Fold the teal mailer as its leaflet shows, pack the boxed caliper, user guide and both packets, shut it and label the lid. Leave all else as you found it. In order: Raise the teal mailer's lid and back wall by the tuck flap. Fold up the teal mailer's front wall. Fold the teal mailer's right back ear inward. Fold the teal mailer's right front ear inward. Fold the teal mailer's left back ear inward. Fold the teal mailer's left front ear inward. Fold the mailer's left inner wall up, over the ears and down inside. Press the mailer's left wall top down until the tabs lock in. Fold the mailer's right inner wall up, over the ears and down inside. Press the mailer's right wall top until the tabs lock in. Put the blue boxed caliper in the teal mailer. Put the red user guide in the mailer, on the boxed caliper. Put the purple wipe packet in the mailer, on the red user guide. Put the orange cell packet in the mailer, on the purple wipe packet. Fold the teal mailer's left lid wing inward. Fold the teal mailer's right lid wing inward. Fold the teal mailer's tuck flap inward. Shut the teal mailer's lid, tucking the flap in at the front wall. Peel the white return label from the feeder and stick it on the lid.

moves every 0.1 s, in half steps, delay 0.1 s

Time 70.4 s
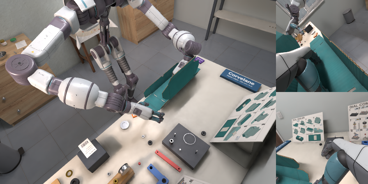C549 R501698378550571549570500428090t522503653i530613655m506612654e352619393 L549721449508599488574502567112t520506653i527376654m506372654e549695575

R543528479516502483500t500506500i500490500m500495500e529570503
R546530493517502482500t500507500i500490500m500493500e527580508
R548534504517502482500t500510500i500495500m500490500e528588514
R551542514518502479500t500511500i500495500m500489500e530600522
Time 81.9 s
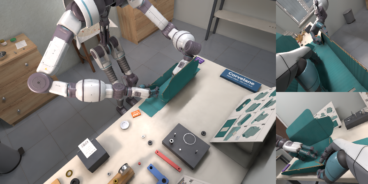C549 R503716436566540564570499428023t522538652i530580654m506584654e343658410 L549721449508599487575503567114t519508653i528377654m506372654e549695576

Rm500498500
Rt500502500i500499500m500497500
Ri500498500
R502504495t500503499i500497499m500497499
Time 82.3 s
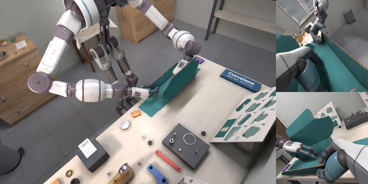C549 R503716436566540564570499428020t522540652i530578654m506582655e343658410 L549721449508599487575503567114t519508653i528377654m506372654e549695576

R501504488t500505499i500497499m500496499
R500504484t500505499i500497499
R499502482t500504499i500498500m500498500
R497502481t500501500i500499500m500501500
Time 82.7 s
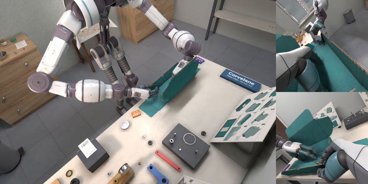C549 R503716435566540564570499429015t522542652i530576653m506579654e343658411 L549721449508599487575503567114t519508653i527377654m506372654e549695576

R493502479t500499500i500501500
R490502478m500502500
R489502479t500501500i500499500
R481502474i500499500
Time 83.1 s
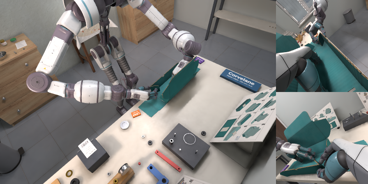C549 R501716432566540564570499428018t522539653i530577654m506580654e341658412 L549721449508599487575503567114t519508653i528377654m506372654e549695576

R474500464t500501499i500501500m500502500
R463492452497500504500t500497499i500505500m500505500
R458484443493500508500t500491500i500510501m500508501
R471480445491500509500t500489501i500510501m500507501
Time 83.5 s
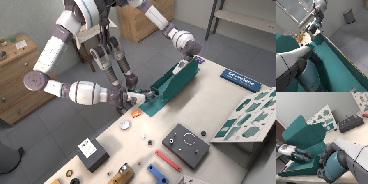C549 R495715425565542563570500428021t522539652i530578654m506583654e335657415 L549721449508599487575503567114t519508653i527377654m506372654e549695576

R484484458493498508500t499492501i500507501m500504500
R491486466493498508500t499495501i500504500
R490484465492500511500
R492482464491500509500
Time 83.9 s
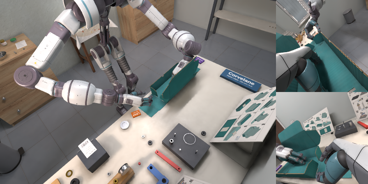C549 R490711415562549561570499429040t521528653i530588655m506589654e333644410 L549721449508599487575503567114t519508653i528377654m506372654e549695576

R493482465491500509500
R491486471493500508500
R492486472495500507500e503452485
R494488472495500507500e503462489
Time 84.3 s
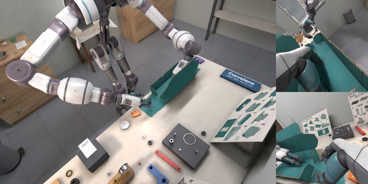C549 R488707409559556558570499429042t521527654i530589654m506589654e335630404 L549721449508599487575503567114t519508653i528377654m506372654e549695576

R493490474495500507500e502466492
R494486472494500506500e499464494
R495488473495500507500e498476496
R498492479497500506500
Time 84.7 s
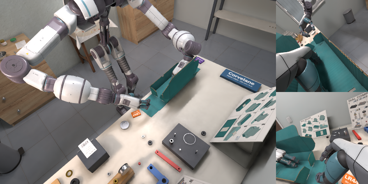C549 R486704404557561555570499429042t521527654i530589654m506589654e335623402 L549721449508599487575503567114t519509653i528377654m506372654e549695576

R499498489497500504500
R502502495
hold
hold
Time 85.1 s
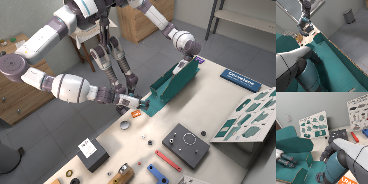C549 R485702402555564554570500429042t521527654i530589654m506589654e334621402 L549721449508599487575503567114t519509653i527377654m506372654e549696576

hold
R507498501494490501500t500499499i500501500m500501500 L498492501t503496501i502504500
R514492504487482500500 L494448501t503491502i502506501m500502501
R515484508484478500500t500497500i500503500m500503500 L486408503504496498500t502486503i501509502m500504501
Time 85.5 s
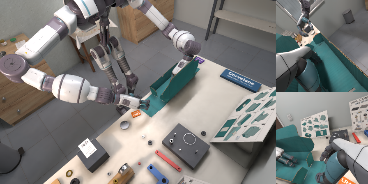C549 R486702402552566554573498432043t521526653i530590654m506590654e335621402 L549719449508599489575501567110t521506653i529379655m506372654e549696575

R513484511482478501500t500498500i500502500m500502500 L478400514503494501500t500489501i500507501
R509488513482478501500t500496500i500504500m500504500 L483420527503490505500t500505498i500498499m500500499
R511488512482478501500t500498500i500502500m500501500 L502438538501486511500t500506498i500499499m500502499
R513488511484478500500t500496500i500503500m500503500 L527466551501482518500t500502499i500503499m500506500
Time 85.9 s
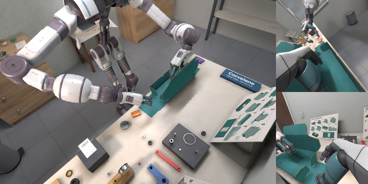C549 R488699404544573552583489446050t521523653i530593654m505593654e336623402 L546699453508599490571502571099t521499654i530384655m506375655e554691574

R513488511484478500500t500498500i500501500m500501500 L546488564502478524500t500494500i500508500m500509500
R511488512482478501500t500496500i500504500m500504500 L552498572502476529500t500490500i500510500m500510500e487508577
R512488514483476502500t500499500i500501500m500502500 L551496575500474530500t500489500i500505500m500510500
R515490515485476501500t501496500i500504500m500504500 L551500575502474529500t500490500i500504500m500511500
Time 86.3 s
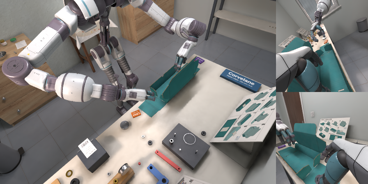C549 R490696406535580549591483462056t521520653i530596654m505596654e339624400 L554695466491599490557513581083t521493654i529393655m506386654e554691587

R517494518484478500500t501499500i500501500m500501500 L552504572502474529500t500492500i500504500m500511500
R519494519482478501500t500496500i500504500m500504500 L553504560501474527500t500498500i500504500m500505500
R524494519482478501500t500499500i500501500m500501500 L548504547503474526500t500498500i500504500m500505500
R527498522484478500500t500496500i500504500m500504500 L543508534503474526500t500500499i500501500m500501500
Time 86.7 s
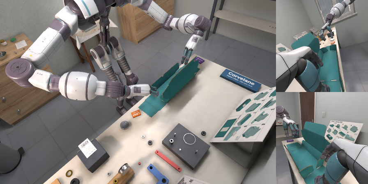C549 R494694410527586543596480481062t521517653i530599654m505600654e343625398 L564694480474596487536522591068t522485654i529398655m506397654e551691603

R529502525485478501500t500499500i500501500m500501500 L539512522503474526500t500495500i500504500m500502500
R532500526483478502500t500496500i500504500m500504500 L537512519503474526500t500499500i500502500m500502500
R532498526482478501500t500499500i500501500m500501500 L537508519500474525500t500497500i500502500
R532500526484478500500t500496500i500504500m500504500e543506484 L536512521500474525500t500501500
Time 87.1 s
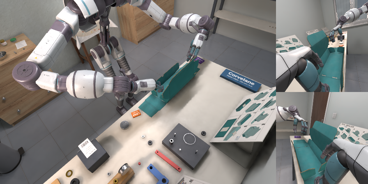C549 R500694414520591536598479499068t521514653i530602654m505603654e351628395 L572695485458589481513526596062t522483653i529401655m506400655e547692609

R533500528484478500500t500499500i500501500m501501500 L535510520500474525500
R533500528482478501500t500496500i500504500m501504500 L537512519503474526500
R532502530482478501500t500499500i500501500m500501500 L539510518503472526500
R530504527482478501500t500496500i500504500m500504500 L538512516502472524500e478512510
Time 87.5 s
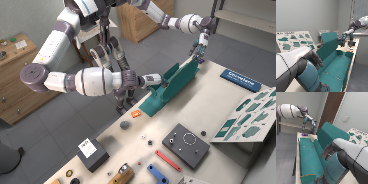C549 R507694420515595526596480518074t521511653i530605655m506606654e361630392 L580697489446580473489525596062t522483653i529401655m506400655e544694613

R528502523485478501500t500499500i500501500m500501500 L539512513502474524500t500498500i500502500m500502500
R529502521485478501500t500496500i500504500m500504500 L538516498500474525500m500501500
R531508520482478501500t500498500i500501500m500501500 L538518482500474525500t500493500i500504500m500502500
R533508519482478501500t500495500i500504500m500504500 L538518470502472524500t500498500m500503500
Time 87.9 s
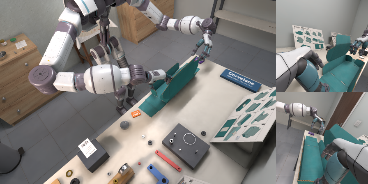C549 R513695425511598517592484536080t521508653i530609655m506609654e372632390 L588699490438569461465521592059t522481653i529403655m506402655e540697614

R530506518482478501500t500499500i500501500m500501500 L541518467502472524500t500499500m500501500
R527506520482478501500t500496500i500504500m500504500 L538520466502472524500t500495499i500505499m500503499
R527506520484478500500t500499500i500501500m500501500e546496493 L539518463502472524500t500498500i501503500m500503500
R527504520484478500500t500495500i500504500m500504500 L536516460502474524500t500496500i501503500m500505500
